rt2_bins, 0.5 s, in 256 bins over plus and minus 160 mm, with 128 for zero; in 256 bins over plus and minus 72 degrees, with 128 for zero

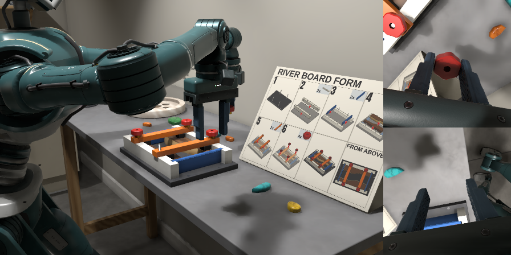R 431 -220 183, 0 0 -100, -93 -36 0, 51. L 569 121 143, 1 0 -100, 59 81 0, 34. Base. Camera 224 -1055 456, 18 94 -29, 98 -20 -2

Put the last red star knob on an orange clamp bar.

0 128 128 128 128 128 128 136 92 110 127 128 128 162 255 128 128 128
